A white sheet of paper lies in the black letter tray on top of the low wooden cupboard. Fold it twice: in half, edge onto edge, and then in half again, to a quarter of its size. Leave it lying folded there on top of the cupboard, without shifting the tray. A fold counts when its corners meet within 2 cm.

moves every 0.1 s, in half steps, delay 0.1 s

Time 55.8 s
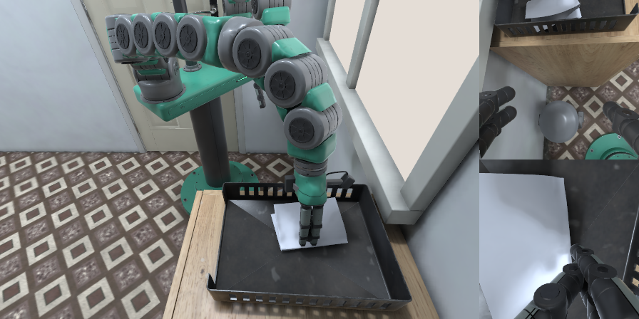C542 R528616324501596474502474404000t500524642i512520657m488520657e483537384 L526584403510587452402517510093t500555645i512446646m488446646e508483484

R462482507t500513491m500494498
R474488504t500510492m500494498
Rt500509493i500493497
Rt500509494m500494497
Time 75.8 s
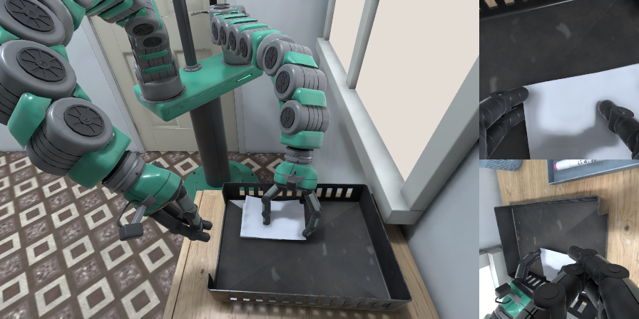C542 R481589311562578493422562508000t500527640i512517654m488517653e425511373 L522623331485584448407506537074t500550647i512460647m488459647e513555426

Ri500496498 L509510499501498497500t500500499i500500499m500498500
Rt500506495 L509510499502498499500i500501500m500499500
Rm500497499 L509508499m500501500
Rt500506495 L511508498
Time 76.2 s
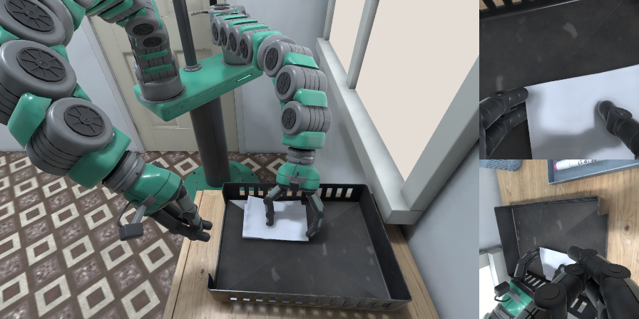C542 R481589311562578493422562508000t500527640i512517653m488517653e425511373 L523623330486584448407507536074t500550645i512460646m488459646e513556426

L511508498501498502500
Ri500497500m500497499 L509508499t500497500i500502500
Rt500506496 Lm500498501
Lt500497500m500498501
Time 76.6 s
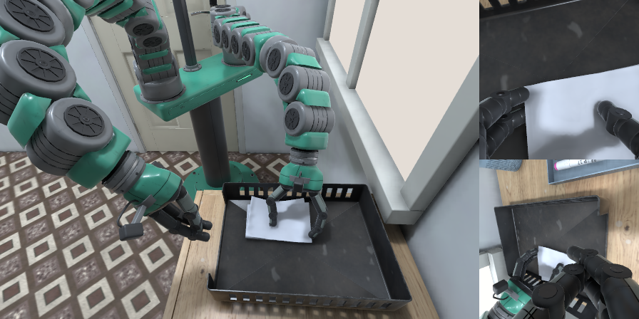C542 R481589311562578493422562508000t500527640i512517653m488517653e425511373 L525623330486584448407507535071t500550645i512461646m488463645e514557426

Rm500497499
Rt500506495 Li500501500
hold
Rm500497499
Rt500506496i500496499 L503506501
L504500500t500501501i500495501m500493502
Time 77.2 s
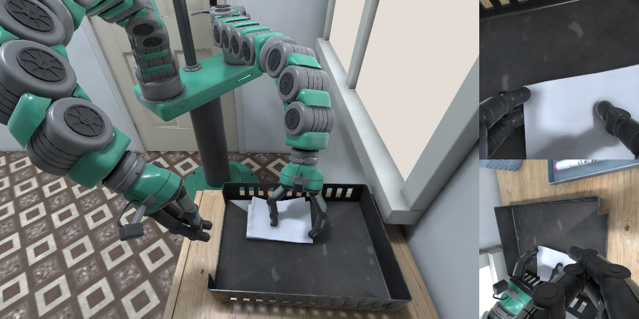C542 R481589311562578493422562508000t500527640i512517653m488517653e425511373 L525624330487584448407507535069t500549645i512463646m488463645e514557426

L511494498t500505501i500487501m500486502
L519488497t500508500i500482500m500482501
Ri500496498 L523478502m500485500
Rt500505495 L516460518m500492499e504470517
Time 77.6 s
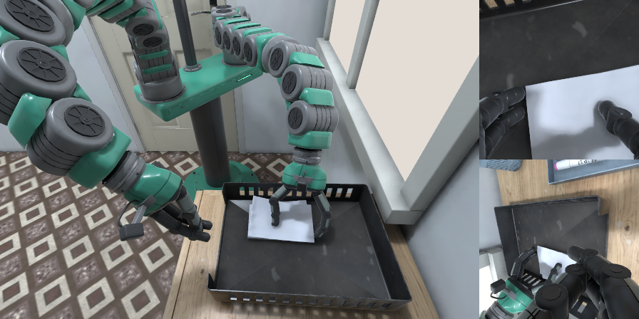C542 R481590311562578493422562508000t500527640i512517653m488517652e425511373 L527623329487585448407506535084t500553646i512453647m488452647e516558425

L505444535500500500500e489446528
Rt500506496 L497436540e484434534
Ri500497500 L498446537e487444532
R500500500t500506496 L496468524
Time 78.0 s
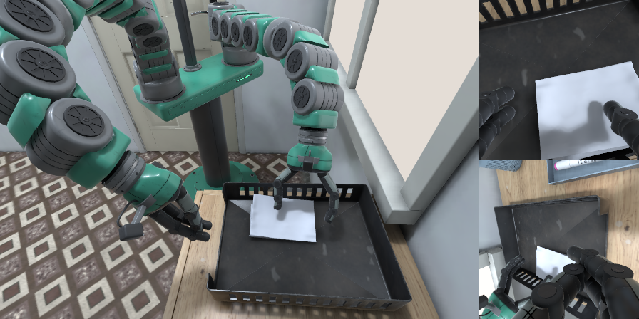C542 R481590311562578493422562508000t500527639i512517652m488517652e425511373 L529612335487584448406507535095t500556645i512445647m488444647e515548430

Rt500505497
Rt500503497
Ri500496499
Rt500499500i500495498m500496498
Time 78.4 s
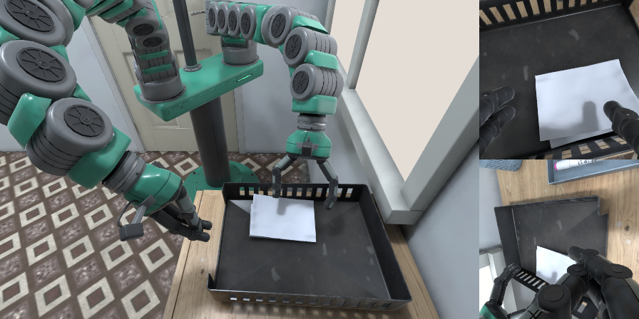C542 R481590311562578493422562508000t500527640i512518653m488517652e425511373 L529608338487585448406506535095t500556645i512445647m488444647e514544433

Rt500481509i500507499m500507500
R500500500t500452516i500530499m500530500
Rt500421514i500549497m500549498
Rt500404508i500553496m500559494
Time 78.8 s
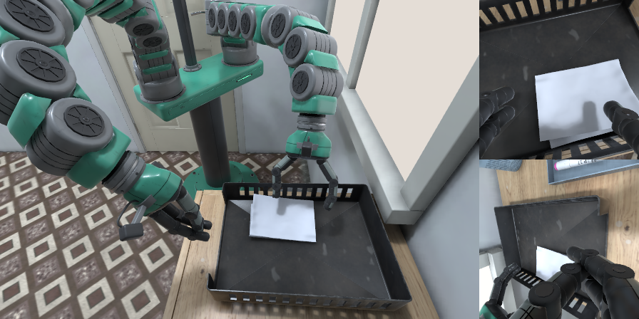C542 R481590311562578493422562508000t500524640i512517651m488517652e425511373 L529608338487585448407506535095t500556645i512445647m488444647e514544433

Ri500543492m500543492
Ri500522493m500522493
Rt500483493i500511496m500508497
Rt500492496i500503499m500502499
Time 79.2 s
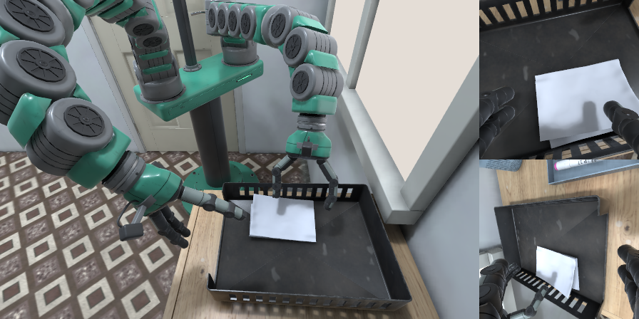C542 R481589311562578493422562508125t500432649i512573647m488574647e425511373 L529608338487585448407506535095t500556645i512445647m488444647e514544433

Rt500495498i500496500m500498499
Ri500486504m500489503
Ri500481505m500481505
Ri500480504m500480504
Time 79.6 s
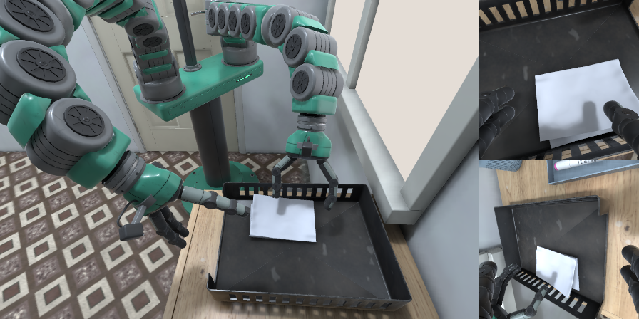C542 R481589311562578493422562508126t500423646i512571646m488573646e425511373 L529608338487585448407506535095t500556645i512445647m488444647e514544433

Ri500480503m500480503
Rt500501500i500483501m500480502
Ri500486500m500480501
Ri500489499m500480499
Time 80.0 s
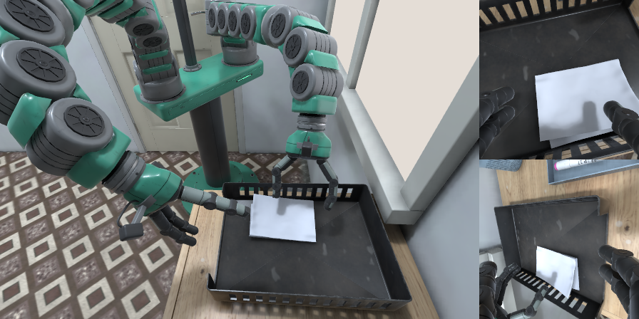C542 R481589311562578493422562508108t500424646i512548651m488549651e425511373 L529608338487585448407506535095t500556645i512445647m488444647e514544433

Ri500491498m500480498
Ri500492498m500480497
Ri500493498m500481496
Ri500494498m500481495
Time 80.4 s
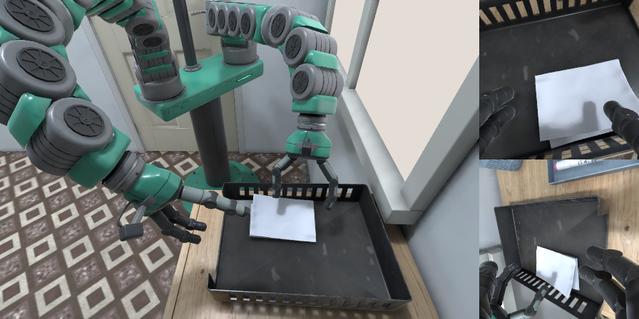C542 R481589311562578493422562508089t500424646i512536649m488526649e425511373 L529608338487585448407506535095t500556645i512445647m488444647e514544433

Rm500482493
Ri500499499m500491499
Rm500483491
Rm500484491
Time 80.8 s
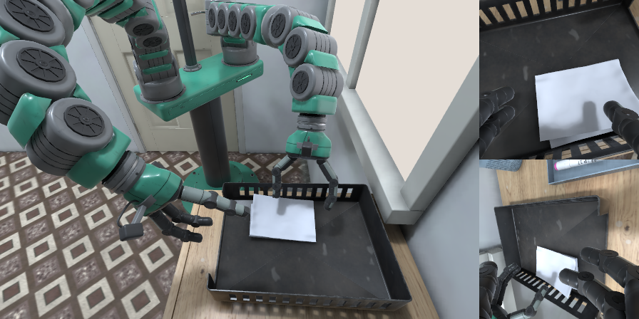C542 R481589311562578493422562508077t500424646i512530647m488506644e425511373 L529608338487585448407506535095t500556645i512445647m488444647e514544433

Rm500486492
Rm500491493
Rm500495494
hold
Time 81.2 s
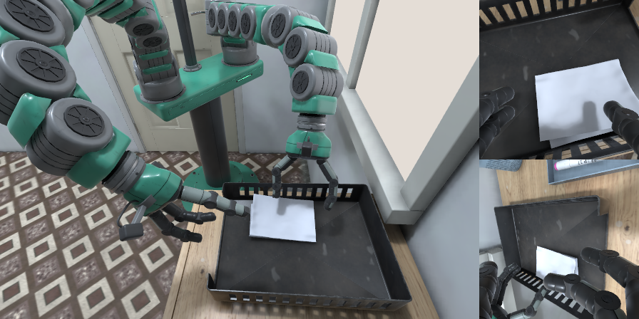C542 R481589311562578493422562508069t500424646i512531647m488490635e425511373 L529608338487585448407506535095t500556645i512445647m488444647e514544433

Rm500497495
Rm500498495
Rm500498495
Rm500498495
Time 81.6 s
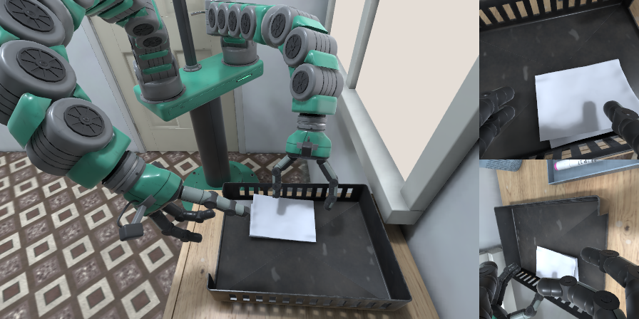C542 R481589311562578493422562508067t500424646i512531647m488486628e425511373 L529608338487585448407506535095t500556645i512445647m488444647e514544433

Rm500498494
Rm500498494
R502504503 Lt500494500i500504500m500504500
R509514514 L497504499502498499500t500488500i500510500m500510500
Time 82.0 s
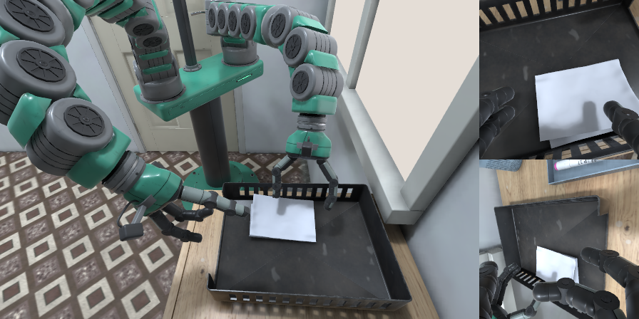C542 R481590311562578493422562508066t500425646i512531647m488483621e425511373 L529608338487585448407506535095t500556645i512445647m488444647e514544433

R515522524501502502500 L497508499503496498500t500487500i500512500m500512500
R518524529 L496512500503496498500i500512500m500512500
R519524530 L497512502503496498500i500512500m500512500
R519528530500502500500 L497510502503496498500t500498500i500512500m500512500
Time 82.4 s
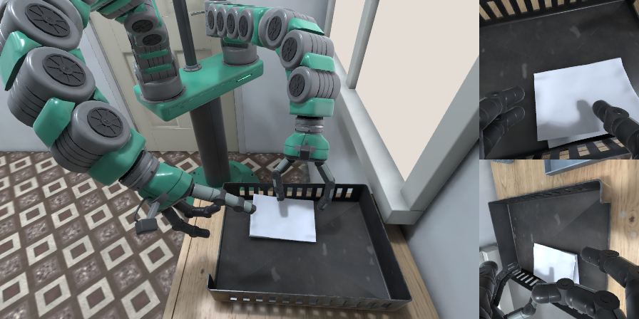C542 R484594316561579493422561509066t500425646i512531647m488483620e426511375 L528610338489586450406507533070t500544645i512457647m488456647e513545432

R517528530501502502500e510492512 L498510501503496498500t500496500i500505500m500505500
R515526528501502502500e512494511 L498510501502496496500t500493500i500505500m500505500
R517528530501502502500 L496510500502496496500t500495500m500503500
R521524529 L496510500502496499500t500495500
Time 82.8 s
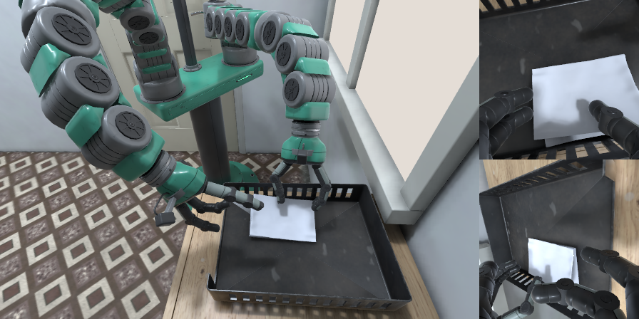C542 R488600323560579492421561511066t500424646i512531647m488483620e427510378 L528612339492587452405508530057t500539645i512465647m488465647e511547431

R519526530499502503500 L496510500503496498500t500499500m500501500
R518526529 L498508501503496498500t500494499i500505499m500504499
R516524525501502502500 L496508500503496498500t500498500i500501500m500501500
R517524523500504500500 L496508500503496498500t500496500i500503500m500504500
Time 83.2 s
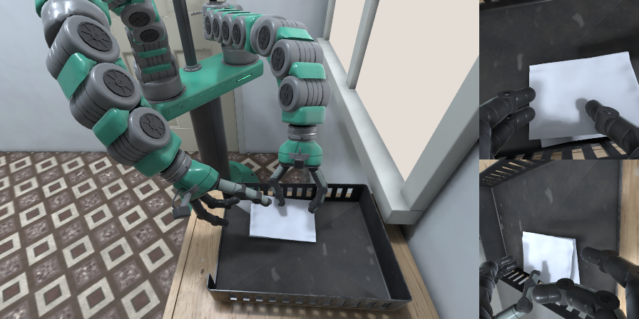C542 R492605328560580491421560511066t500424646i512531647m488483620e430511380 L527614339494588454404508528050t500535645i512469646m488468646e509549431

R517524523 L496508500502496496500t500500501i500498501m500499501
R515524516501502502500 L497510502502496496500i500498500m500499500
R512522511 L497512502
R512522511501502502500 L498516501502498499500
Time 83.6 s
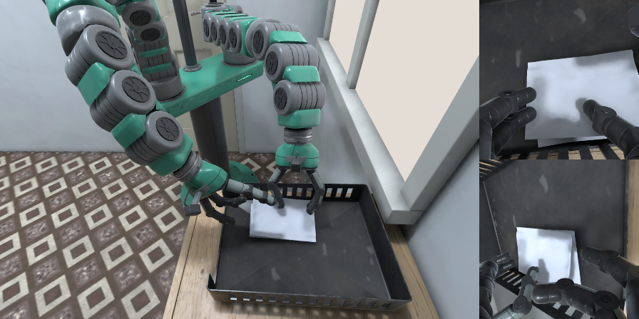C542 R495611332559580490421560513066t500424646i512531647m488483620e431512381 L526616339497589455404510525049t500534646i512468647m488468647e506550430

R512520511 L501520502
R512520511501502502500 L501522502
R511520510 L501520502
R511520510498502501500 L498516501
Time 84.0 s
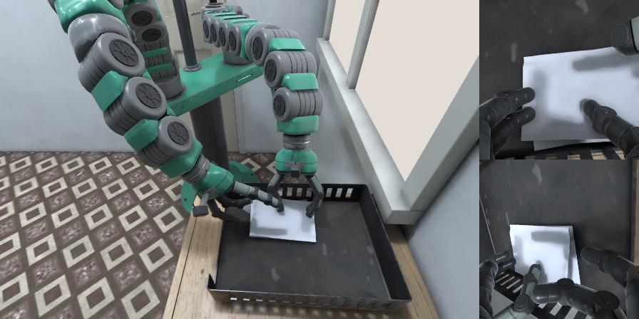C542 R498615335558581490421559515066t500424646i512531647m488483620e434514381 L526620340498590456404510525050t500534646i512467646m488467646e506552430

R510518508498502501500 L498516501
R506510506 L499516503
R503502501 L499514503
L499510503
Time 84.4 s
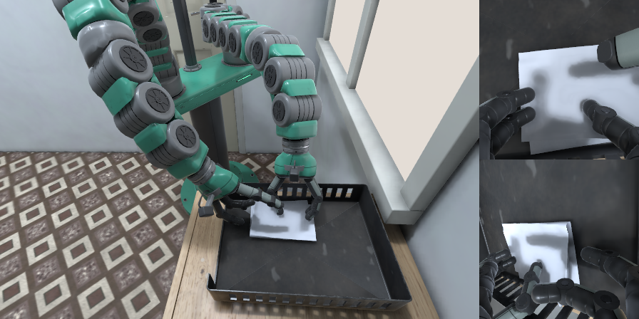C542 R499618336558581489420559515066t500424646i512531647m488483620e435516381 L526623340498589455404510525049t500533646i512467646m488467646e506553430

Lt500501500
hold
Lt500502500
R500500500500502500500 L501506502
R502500503500504500500 L501494502
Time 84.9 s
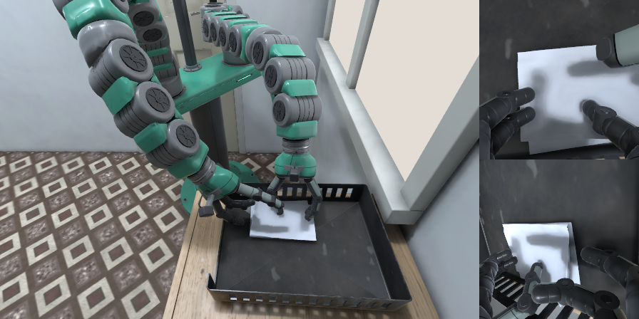C542 R499618336558581489420559515066t500424646i512531647m488483620e436516381 L526623340497589455404510525049t500533645i512467646m488467646e506553430

R505500504500506500500 L500480500t500502501
R508500505500506500500 L498470497e499496498
R506502506500506500500 L500472496t500499500
R506502506500508500500 Lt500499500
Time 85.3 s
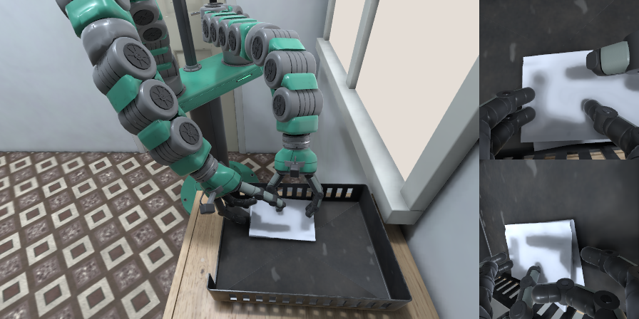C542 R500618337557581487421559518066t500424646i512531647m488483620e436516382 L526619340498590456404510525051t500535646i512467646m488467646e506552430

R508502505500506500500 L500496500
R510502505
R513502501
R514502500
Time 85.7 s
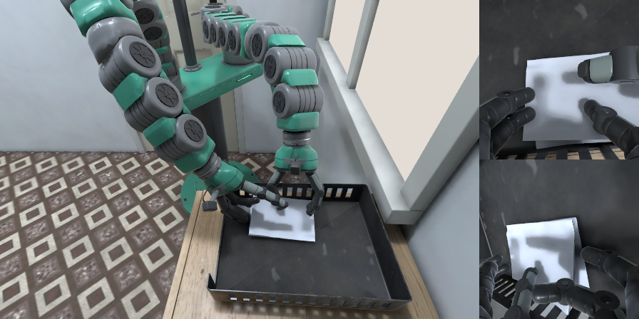C542 R502618337557581485422559521066t500424646i512531647m488483620e437515383 L526618339498589455404510525050t500534646i512467646m488467646e505552430

R513504499
R513504499
R512504497
R511502495
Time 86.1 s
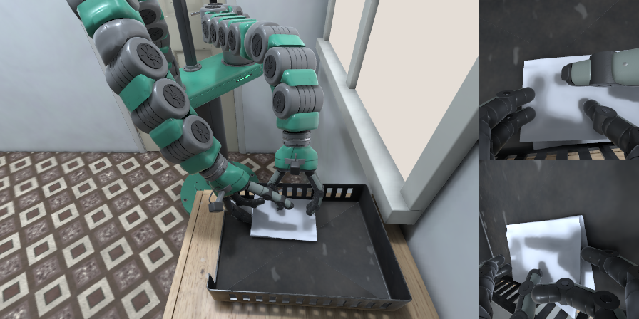C542 R505619337557581485422559521066t500424646i512531647m488483620e440516383 L526618339498589455404510525050t500534646i512467646m488467646e505552430

R510502494
R510500494
R510498494500498500500
R510498494
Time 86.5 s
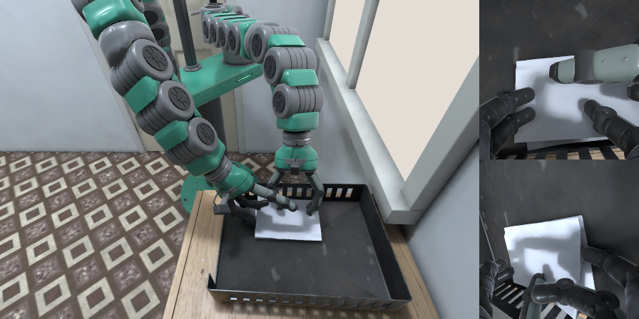C542 R507619336557581485422559521066t500424646i512531647m488483620e442517382 L526618339498589455404510525050t500534646i512467646m488467646e505552430

R510500494 L500502500
L500508500
L500516500
L501518502
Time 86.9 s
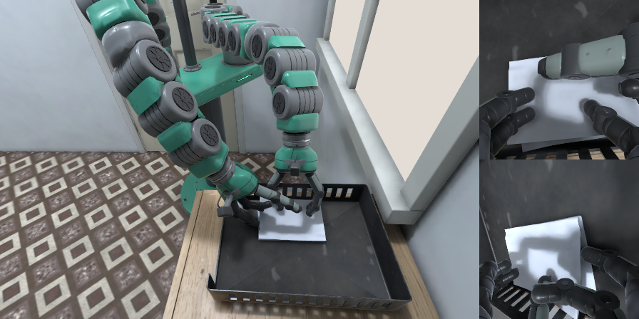C542 R509619335557581486421559520066t500424646i512531647m488483620e444517382 L526619339498590456404510525050t500534646i512467646m488467646e505552430

L501516502
L500512500
L500512500
L501514502
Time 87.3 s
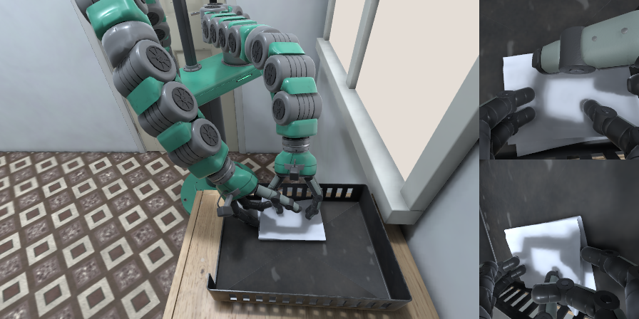C542 R509619335557581486422559520066t500424646i512531647m488483620e444517382 L526622340498589455404510525050t500534646i512467646m488467646e505553430

L499514503
hold
hold
hold
R496498500
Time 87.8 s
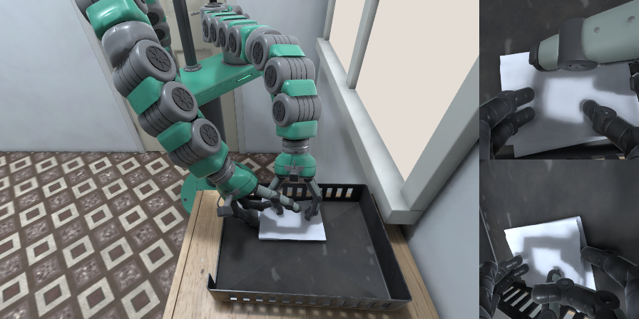C542 R509619335557581486422559520066t500424646i512531647m488483620e444517382 L526623340497589455404510525049t500533645i512467646m488467646e506553430

R492496503 L501506502
R491496501 L503496501t500502500
R492496503499502498500 L504482500
R493498504 L503472498t500501500
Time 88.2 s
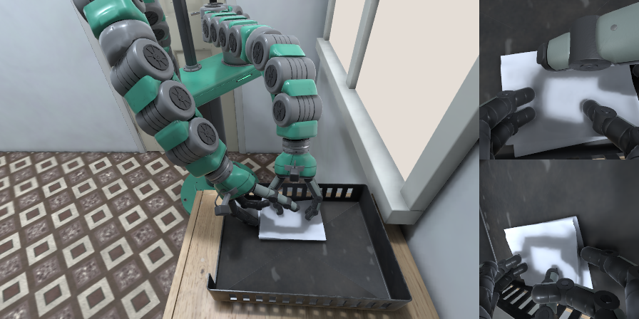C542 R507619335557581486422559520066t500424646i512531647m488483620e443517382 L526623340497589455404510525050t500534645i512467646m488467646e506553430

R497498507500504500500 L504470495
L504480495t500499500
hold
R500502500 L501500502
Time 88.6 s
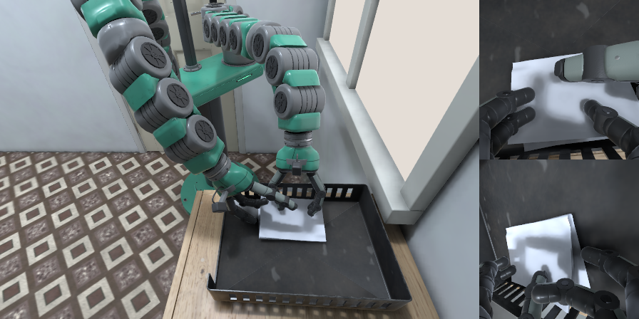C542 R507618336557581484422559522066t500424646i512531647m488483620e442516383 L527618339498589455404510525051t500535645i512467646m488467646e506551430

hold
hold
hold
R501500502500502500500 L511498498499504498500t500499500i500501500m500501500
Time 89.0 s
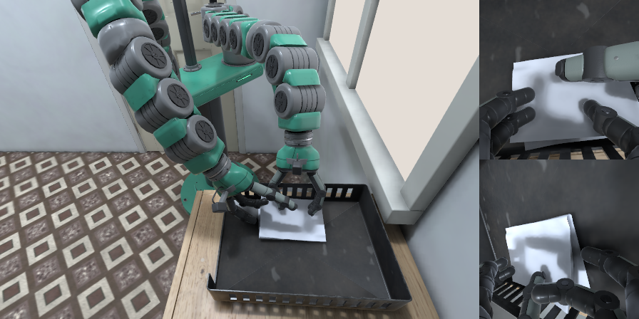C542 R507618336557581484422559522066t500424646i512531647m488483620e442516383 L527618339498589455404510525050t500534645i512467646m488467646e506551430

R502500506500504500500 L521496499498506497500t500493500i500507500m500507500
R501500509500506500500 L526498500498508497500t500492500i500508500e519508500
R501500509500506500500 L523500499500508496500t500493499i500505499m500505499
R501502509501504502500 L521508499500506496500t500499500i500501500m500501500
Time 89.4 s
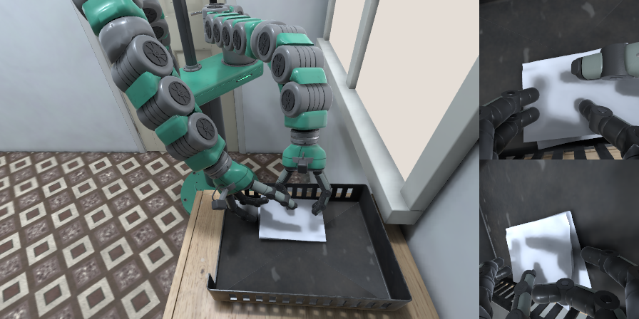C542 R507618337556581482423559524066t500424646i512531647m488483620e442516384 L531617339498589454405513529039t500528645i512473646m488473646e509552430

R501502509501504502500 L516514499499504498500t500496500i500504500m500504500
R500500507 L510518501
L504520502
L498518501t500494498i500505499m500505499
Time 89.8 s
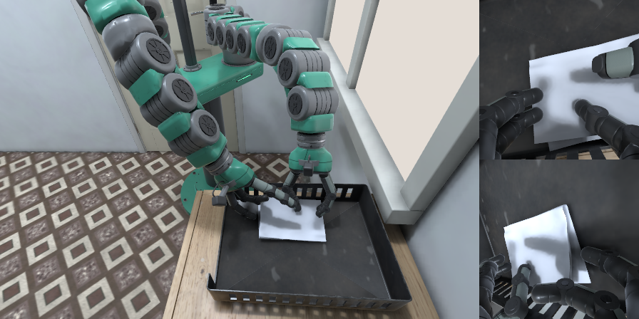C542 R507618339555581481423559526066t500424646i512531647m488483620e442515386 L534620339498589454406514531031t500524645i512476646m488476646e511553429

L500516500t500485495i500511497m500511497
L500516500t500498500i500501500m500501500
L499514503t500504502i500498501m500498501
L499508503
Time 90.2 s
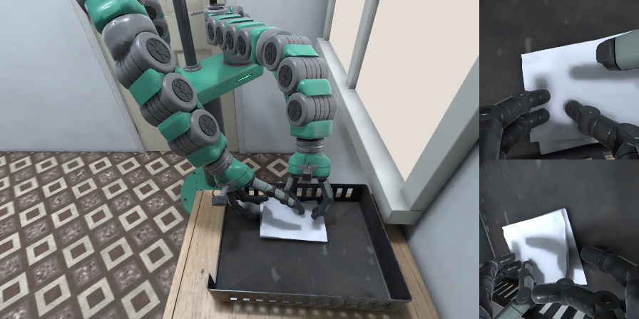C542 R507618339555581481423559526066t500424646i512531647m488483620e442515386 L534624339498589454406514531017t500516643i512482645m488482645e511555429

hold
L500506500502500499500t500507502m500497501
Lt500508502m500497501
hold
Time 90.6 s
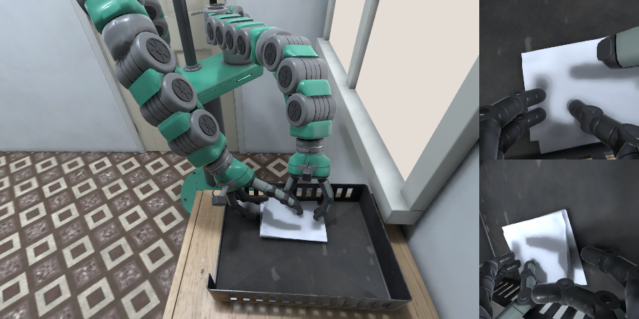C542 R507618339555581481423559526066t500424646i512531647m488483620e442515386 L534624339498589454406514531023t500519644i512478646m488479646e511555430

Lt500509503m500498501
R502500499503500498500 Lt500509503
R503500498515500493500 Lt500510503
R505498497525500491500 Lt500510503
R506498498527500490500 Lt500511503m500501500
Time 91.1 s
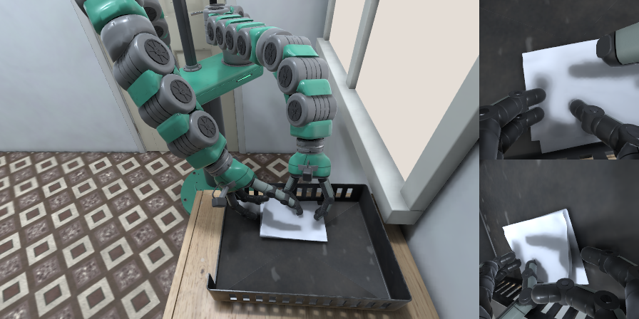C542 R507618339557581484424559529066t500424646i512531647m488483620e442515384 L534623339498589454406514531026t500520644i512478646m488477647e511555430

R508496497521500492500 Lt500511503
R511498498513500494500 Lt500511503
R511502498 Lt500512502
R511504498 Lt500512502
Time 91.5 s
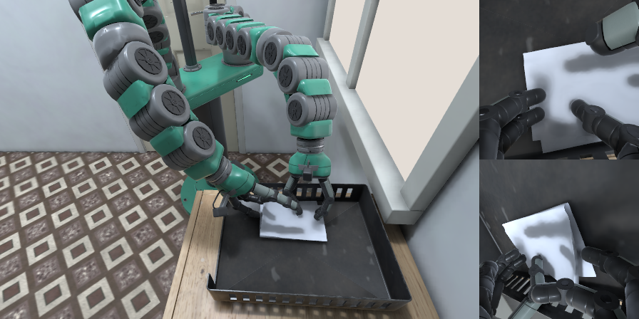C542 R509617339561579496427558538066t500424646i512531647m488483620e443518379 L534623339498589454406514531026t500521645i512478646m488477647e511555430

R511504498
R510504496 Lt500511503
R511504495
R512502492500498500500
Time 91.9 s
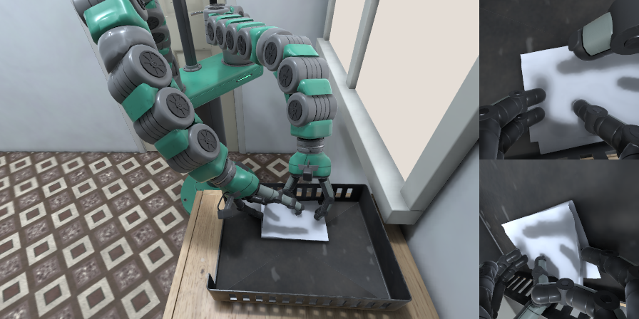C542 R511618338561579497428558538066t500424646i512531647m488483620e445519379 L534623339498589454406514531029t500524645i512478646m488478647e511555430

R514500491
R514500491
R513500494500498500500
R507500496 Lt500509503
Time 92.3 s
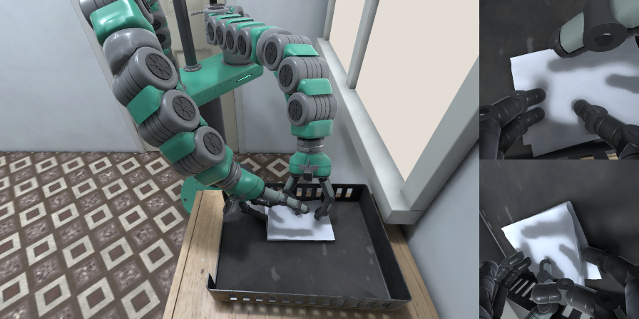C542 R514619337561579498427558537066t500424646i512531647m488483620e447520378 L534623339498589454406514531029t500524645i512478646m488478647e512555430

hold
hold
hold
R492498503
R484498505497498499500 L496508500
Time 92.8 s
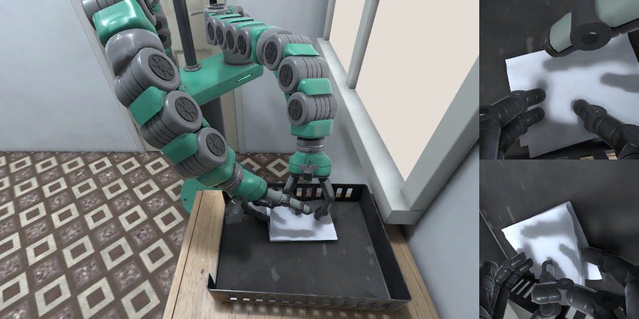C542 R515619336561579498427557537066t500424646i512531647m488483620e448520377 L534623339498589454406514531029t500523646i512478646m488478647e512555430

R480496506497496499500 L496494500t500509502
R478496507496492498500 L496478498
R475496509497490495500 L499464498t500504500
R476498511497490495500 L503462501t500494498
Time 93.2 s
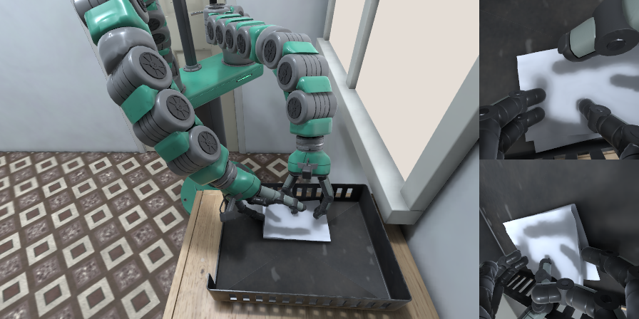C542 R511618338562578499426559533066t500424646i512531647m488483620e444519378 L534621339498589455406514532036t500531648i512478646m488478647e511554429

R485498507498494497500 L503476501t500492498
L501492502503498501500
Lt500496499
hold
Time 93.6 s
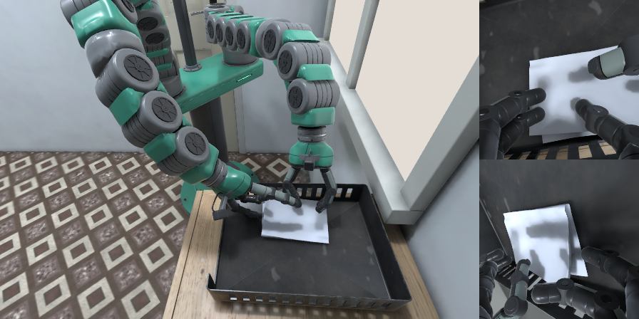C542 R508617339564577500427561529066t500424646i512531647m488483620e439520378 L534616339498589455406514531030t500525646i512478646m488478647e511551430

hold
hold
R489498505498494497500 L505486504505494504500t500503500i500496500m500497499
R479498508495490496500 L508472509511488507500t500509500i500491500m500491499
R483498506498492497500 L510462512514484508500t500514500i500486500m500486500
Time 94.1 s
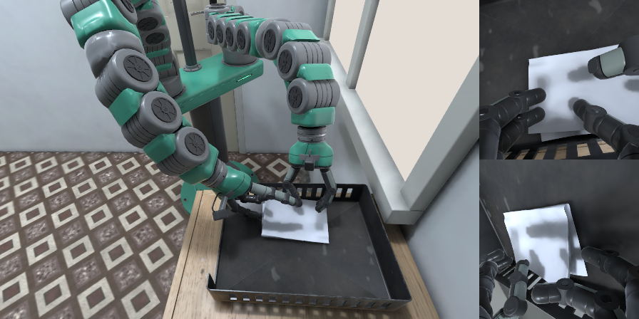C542 R507617339565576501427562527066t500424646i512531647m488483620e438520378 L534615340498590457405512529029t500524645i512478646m488477647e512551429

L510466515515484509500t500517500i500483500m500482500
L506480510510490505500t500518500i500481500m500481500
Lt500518500i500481500m500481500
Lt500513500
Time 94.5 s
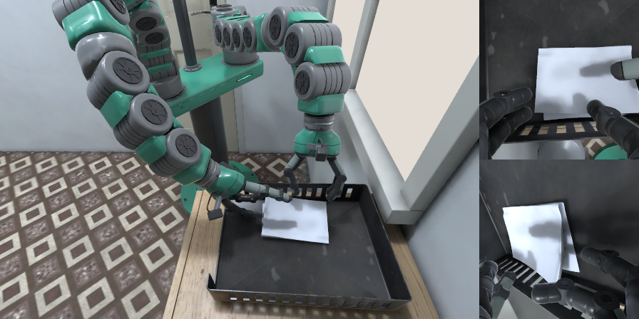C542 R505617340566575502427563524066t500424646i512531647m488483620e436520378 L536609343498594465402505521064t500541646i512461647m488460647e515549426

L501498502501500502500
R500500500
L500498500
hold
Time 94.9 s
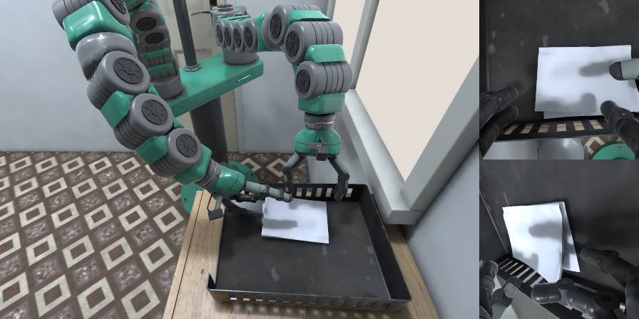C542 R505617340566575502427563524066t500424646i512531647m488483620e436520378 L536609343497594465402505520089t500553646i512448647m488447647e516549426

hold
Ri500489501m500509510
Ri500481496m500513512
Ri500481495m500513511
